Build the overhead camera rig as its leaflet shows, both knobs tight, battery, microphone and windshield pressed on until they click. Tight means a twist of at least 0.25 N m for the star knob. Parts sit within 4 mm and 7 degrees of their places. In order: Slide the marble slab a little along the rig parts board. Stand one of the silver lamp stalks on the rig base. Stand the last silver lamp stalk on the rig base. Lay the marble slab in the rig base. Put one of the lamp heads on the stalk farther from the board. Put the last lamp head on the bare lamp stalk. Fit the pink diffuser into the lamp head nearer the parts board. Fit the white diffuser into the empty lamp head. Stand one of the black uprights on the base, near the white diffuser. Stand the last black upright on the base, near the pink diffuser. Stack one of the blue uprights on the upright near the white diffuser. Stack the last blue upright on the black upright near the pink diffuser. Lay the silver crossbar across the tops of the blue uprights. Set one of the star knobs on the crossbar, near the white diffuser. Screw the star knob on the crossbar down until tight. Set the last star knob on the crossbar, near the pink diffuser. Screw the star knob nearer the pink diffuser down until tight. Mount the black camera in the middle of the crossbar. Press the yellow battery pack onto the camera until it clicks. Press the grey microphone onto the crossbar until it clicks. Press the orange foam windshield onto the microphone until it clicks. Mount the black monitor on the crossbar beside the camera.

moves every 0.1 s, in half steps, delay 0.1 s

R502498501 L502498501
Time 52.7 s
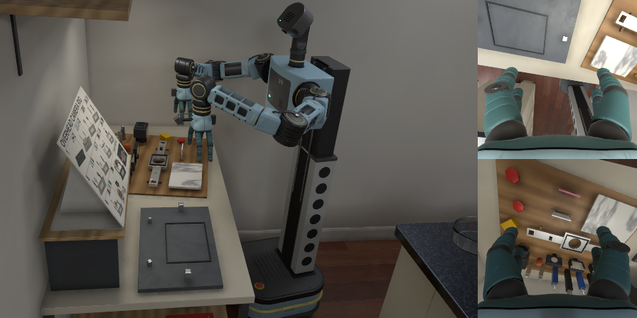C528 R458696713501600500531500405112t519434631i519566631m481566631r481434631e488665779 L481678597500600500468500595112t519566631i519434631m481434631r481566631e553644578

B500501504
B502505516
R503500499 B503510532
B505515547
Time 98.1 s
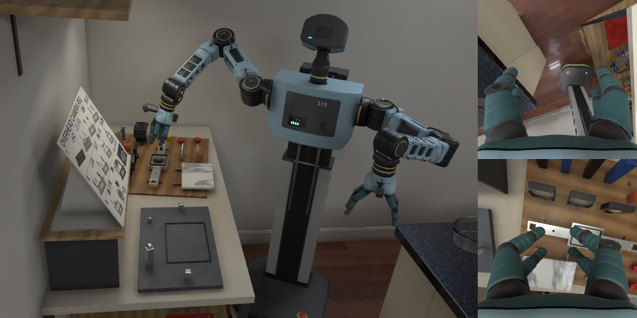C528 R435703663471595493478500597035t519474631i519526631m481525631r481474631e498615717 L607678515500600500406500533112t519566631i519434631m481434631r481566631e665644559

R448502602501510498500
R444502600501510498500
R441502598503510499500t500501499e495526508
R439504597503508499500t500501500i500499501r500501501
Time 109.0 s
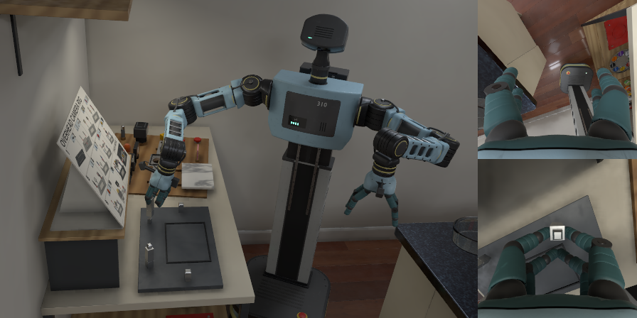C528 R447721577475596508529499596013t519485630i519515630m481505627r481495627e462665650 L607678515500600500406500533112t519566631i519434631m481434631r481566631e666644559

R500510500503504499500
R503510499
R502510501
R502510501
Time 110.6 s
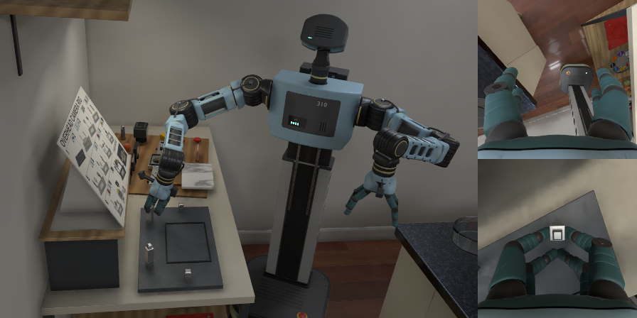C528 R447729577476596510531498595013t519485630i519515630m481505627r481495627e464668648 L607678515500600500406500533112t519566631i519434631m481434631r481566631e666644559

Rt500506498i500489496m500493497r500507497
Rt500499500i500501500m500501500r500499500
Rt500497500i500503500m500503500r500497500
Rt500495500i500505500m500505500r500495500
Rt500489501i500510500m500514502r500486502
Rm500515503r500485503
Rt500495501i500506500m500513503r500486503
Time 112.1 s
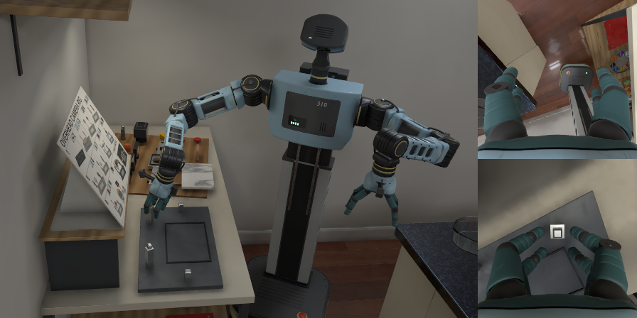C528 R447728577476596510531498595036t519474631i519526631m481525631r481475631e464668648 L607678515500600500406500533112t519566631i519434631m481434631r481566631e666644559

R508436505500498500500
R516442508501494498500t500496500i500503500m500504500r500496500
R524454511501484496500t500497500
R527468513498474492500t500494500i500506500m500506500r500494500
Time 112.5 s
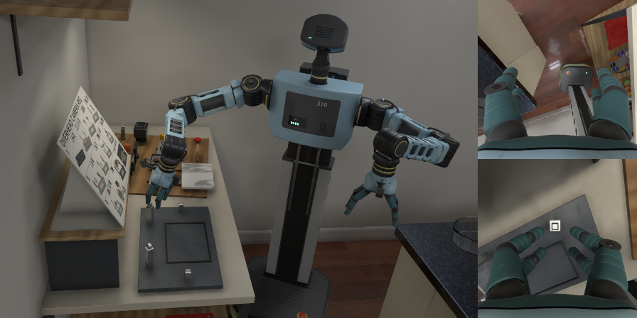C528 R449717577476597509529498596039t519472631i519527631m481527631r481473631e462665649 L607678515500600500406500533112t519566631i519434631m481434631r481566631e666644559

R534480517497466491500m500505500r500495500
R540486519496460488500t500495500i500506500m500506500r500494500
R545488520496458488500t500495500i500506500m500506500r500494500
R545490520496456488500t500495500i500506500m500506500r500494500
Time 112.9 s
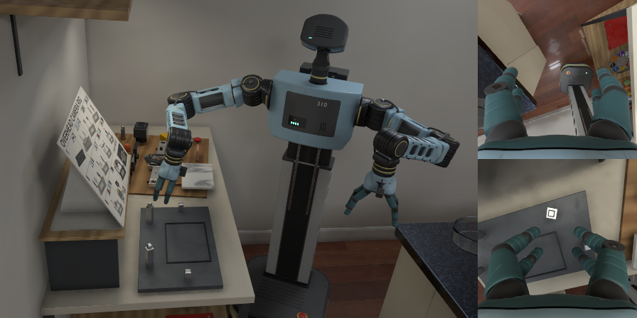C528 R454714580479598503509499600050t519466631i519533631m481533631r481467631e461662654 L607678515500600500406500533112t519566631i519434631m481434631r481566631e666644559

R545490520496458488500t500495500i500506500m500506500r500494500
R545490520496458488500t500495500i500506500m500506500r500494500
R546492521496458488500t500494500i500506500m500506500r500494500
R546492521496456488500t500495500i500505500m500505500r500495500
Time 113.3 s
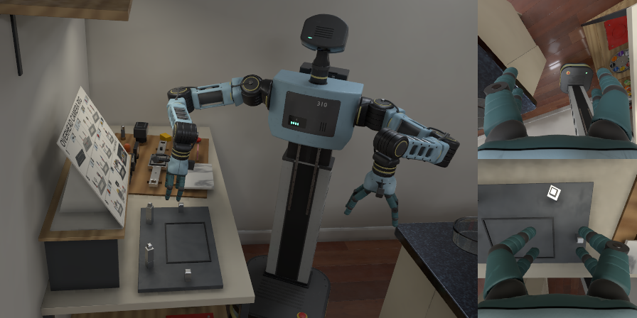C528 R462712583486599497484501599063t519460631i519539631m481539631r481461631e460659660 L607678515500600500406500533112t519566631i519434631m481434631r481566631e666644559

R546492521496456488500t500494500i500506500m500506500r500494500
R545490520496456488500t500495500i500506500m500505500r500495500
R543490518496458488500t500494500i500507500m500507500r500493500
R543490518496458488500t500495500
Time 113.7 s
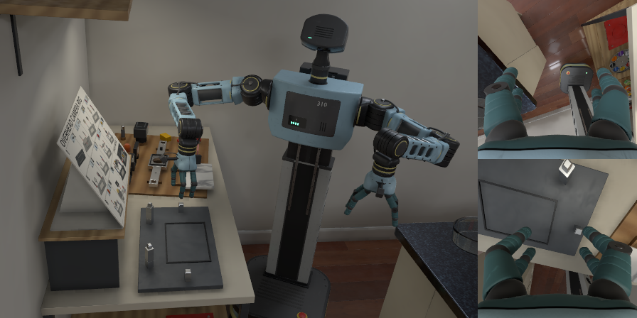C528 R469711586494599492459505591076t519454631i519546631m481545631r481455631e459656666 L607678515500600500406500533112t519566631i519434631m481434631r481566631e666644559

R545490520496458488500t500494500i500507500m500507500r500493500
R545490520496456488500t500495500
R545492520496456488500t500494500i500507500m500507500r500493500
R545492520496458488500t500495500m500506500r500494500
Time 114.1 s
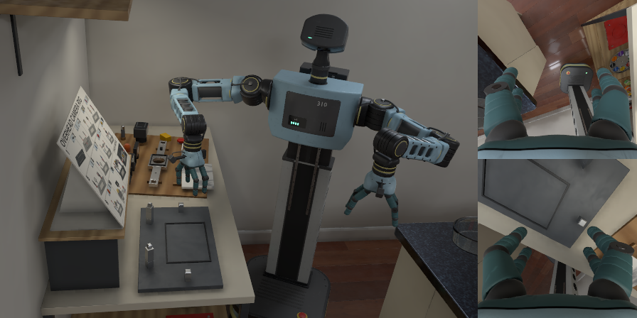C528 R477709589503599489438511578089t519447631i519552631m481552631r481448631e459653670 L607678515500600500406500533112t519566631i519434631m481434631r481566631e666644559

R546492521496458488500t500493500i500507500m500507500r500493500
R545492520496458488500m500506500r500494500
R543492518496458488500t500494500i500507500m500507500r500493500
R541492517496460488500t500495500i500506500m500506500r500494500
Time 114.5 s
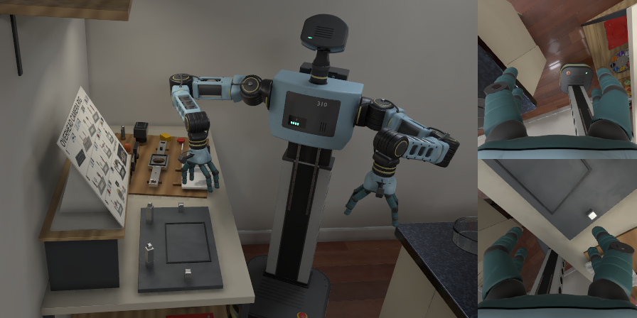C528 R485708592512599488422517560104t519440631i519559631m481560631r481440631e459650673 L607678515500600500406500533112t519566631i519434631m481434631r481566631e666644559

R535492516497466491500t500496500i500505500
R530494512497472491500t500497500i500504500m500503500r500497500
R522494510497478493500i500502500
R517496506499486494500
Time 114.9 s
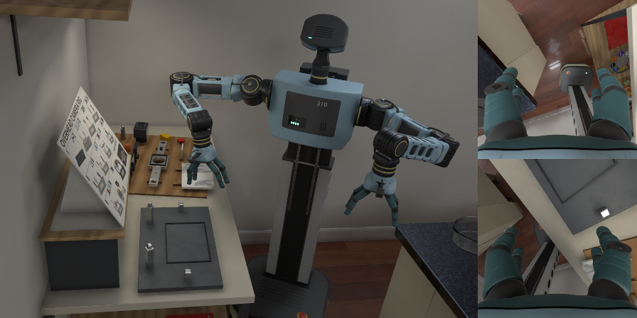C528 R490707595520597490412523543112t519434631i519566631m481565631r481435631e459649674 L607678515500600500406500533112t519566631i519434631m481434631r481566631e666644559

R510498507499492497500
R505498503
hold
hold
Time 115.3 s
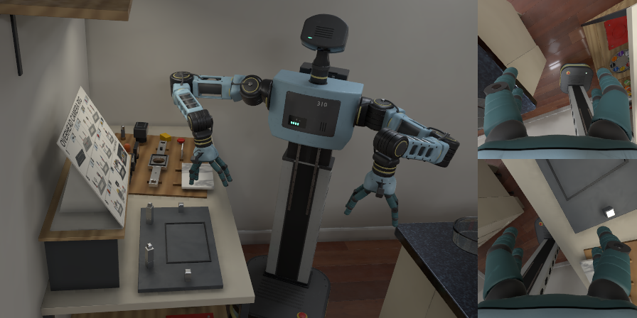C528 R492707595522597490411524538112t519434631i519566631m481566631r481434631e459649674 L607678515500600500406500533112t519566631i519434631m481434631r481566631e666644559

hold
hold
hold
R501500503
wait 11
B500500497
B502502487
B504504473
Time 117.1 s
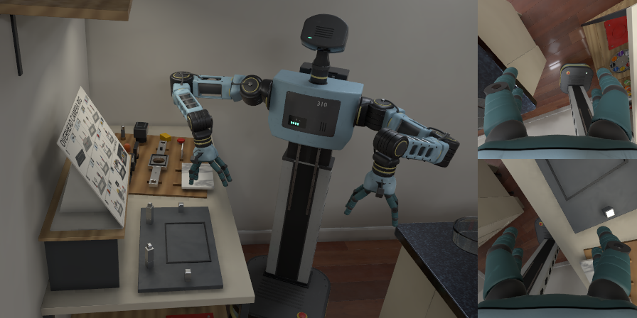C528 R492707595522597490411524538112t519434631i519566631m481566631r481434631e459649675 L607678515500600500406500534112t519566631i519434631m481434631r481566631e665644559

B506506458
B508507445
B510508435
B511508428
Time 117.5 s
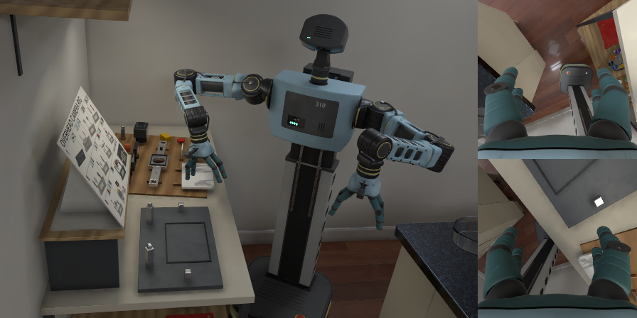C528 R487707603521597488416524548112t519434631i519566631m481566631r481434631e463649686 L592678510500600500410500544112t519566631i519434631m481434631r481566631e655644548

B512509424
B512510423
B511509425
B510508430
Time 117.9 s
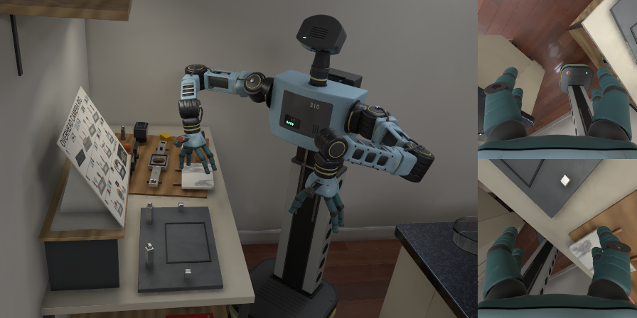C528 R479707620518597484428524565112t519434631i519566631m481566631r481434631e473649706 L562678507500600500421500562112t519566631i519434631m481434631r481566631e632644531

B509508439
B508507450
B506505462
B503503477
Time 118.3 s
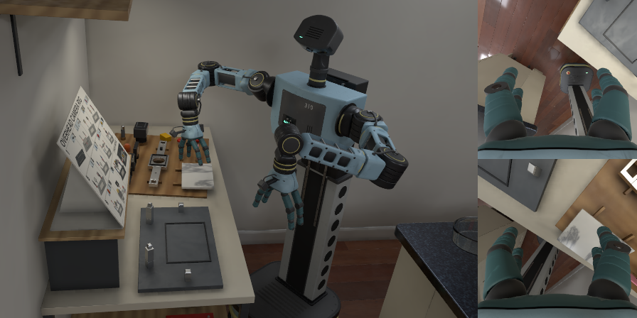C528 R475707636515597481441524577112t519434631i519566631m481566631r481434631e485649721 L537678510500600500434500575112t519566631i519434631m481434631r481566631e610644520

B501501488
B503501486
B507504470
B511506453
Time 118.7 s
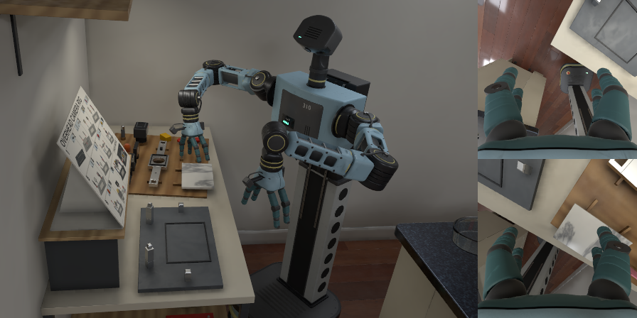C528 R475707640514597480444524579112t519434631i519566631m481566631r481434631e489649725 L531678511500600500437500578112t519566631i519434631m481434631r481566631e603644518

B514507441
B515508436
B514508438
B511506449
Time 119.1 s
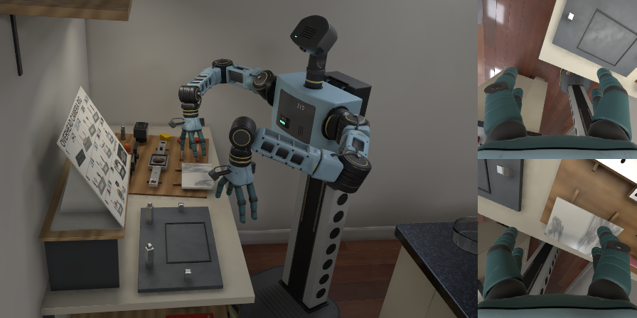C528 R473707653511597478458524587112t519434631i519566631m481566631r481434631e501649734 L507678517500600500451500587112t519566631i519434631m481434631r481566631e581644512

B508504465
B504502483
B503501486
B506502474
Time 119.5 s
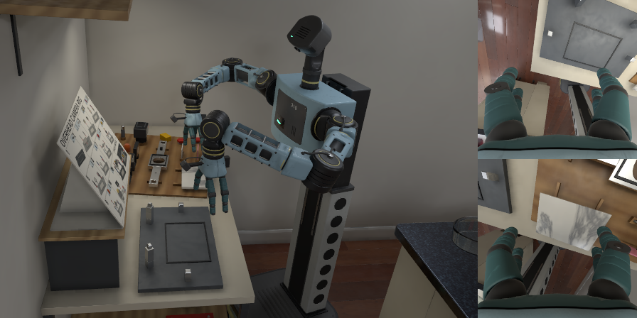C528 R473707662508597477468524591112t519434631i519566631m481566631r481434631e510648740 L493678523500600500461500592112t519566631i519434631m481434631r481566631e565644510

B511503456
B515503443
B516503438
B516503440
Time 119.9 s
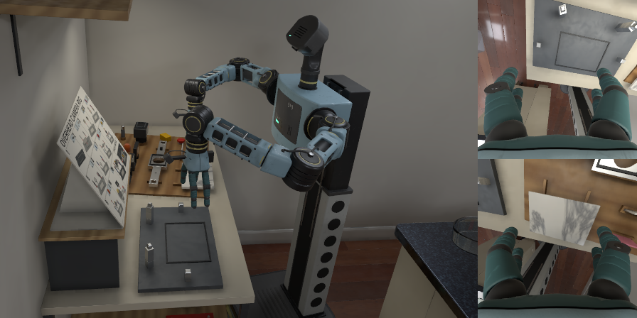C528 R474707672505597476478524594112t519434631i519566631m481566631r481434631e518649745 L478678531500600500471500596112t519566631i519434631m481434631r481566631e548644511

B513503450
B508502466
hold
R506498499
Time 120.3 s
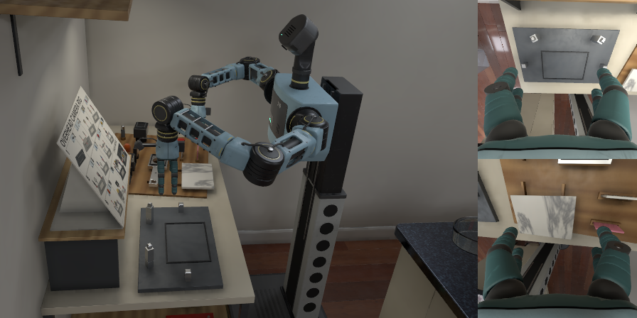C528 R476707685502597476492525597112t519434631i519566631m481566631r481434631e531648751 L459678545500600500485500599112t519566631i519434631m481434631r481566631e526644514

hold
hold
hold
hold
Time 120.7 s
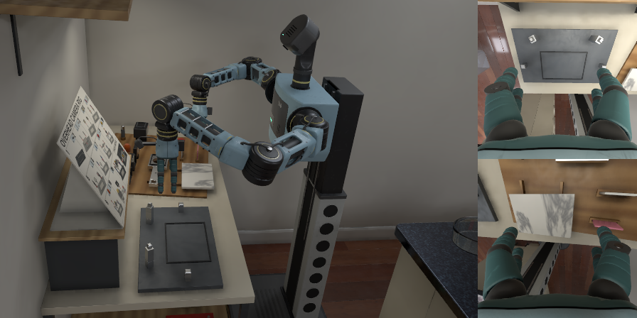C528 R477707685502597476492524597112t519434631i519566631m481566631r481434631e531649751 L459678546500600500486500599112t519566631i519434631m481434631r481566631e526644515

hold
hold
R503502499t500501501i500498501m500498501r500502501 L508502510t500499500i500501500m500501500r500499500
R503508499t500507502i500489503m500490503r500511503 L509508523502500501500t500497500i500502500m500502500r500498500
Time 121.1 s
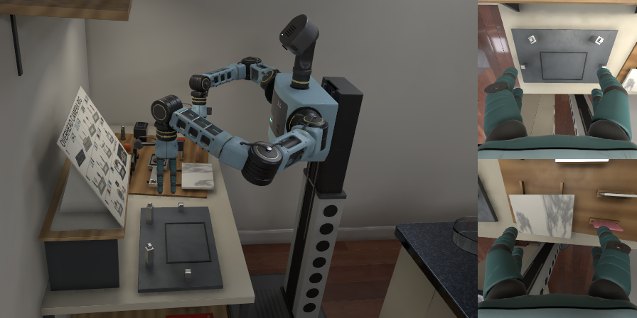C528 R476707685502597476492524597112t519434631i519566631m481566631r481434631e531649751 L459678546500600500486500599112t519566631i519434631m481434631r481566631e526644515

R502512497t500504500i500496500m500496500r500504500 L515514543504502501500t500492503i500512504m500512504r500488504
R504512498t500509502i500486503m500486503r500514503 L519520558507502500500t500496500i500504500m500504500r500495500
R504512498t500500498i500500498m500500498r500500498 L525524576507502500500t500497501i500506502m500505502r500494502
R504512498t500505501i500491502m500491502r500509502 L529528588509502501500t500488502i500519503m500519503r500481503
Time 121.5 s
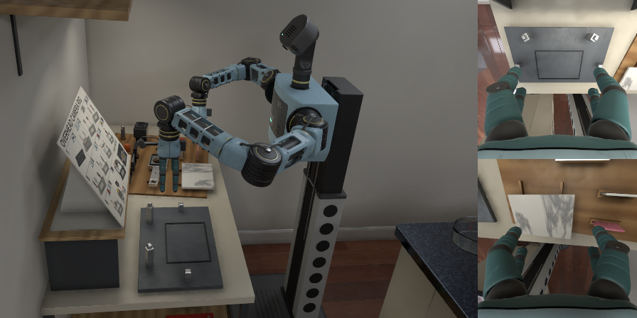C528 R476709685502597476492524597103t519440632i519559633m481559633r481441632e531649751 L461680551500600502486498599104t519560633i519441633m481441633r481559633e526645515

R503516495t500516502i500475502m500475502r500525502 L534532598509502501500t500498499i500501499m500501499r500499499
R503520495t500502499i500499498m500500498r500501498 L535534604512502500500i500503497m500504497r500497497
R503522495t500499498m500505497r500496497 L534536606512502500500t500503497i500493496m500493496r500507496
R503524495t500501497i500509496m500509496r500491496 L533534607512502500500t500498499i500498498m500498498r500502498
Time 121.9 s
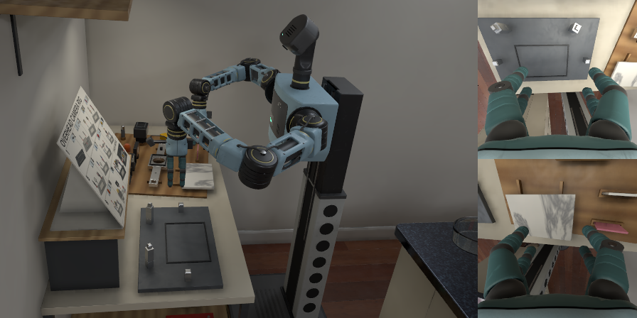C528 R477711684502597476492524597076t519451634i519543635m481543635r481457635e530650751 L465685568499600506487494599093t519556632i519447633m481447633r481553633e523649517

R503524495t500501499i500501498m500502498r500499498 L533536607512504500500t500496499i500503499m500503499r500497499
R503524495t500508499i500497499m500492499r500503499 L534536606511504502500t500495500
R505526496i500495500m500496500r500505500 L534536606512504500500t500495500i500505500m500505500r500495500
R505530496t500510500i500490500m500491500r500510500 L535536604512502500500t500494500i500505500m500505500r500495500
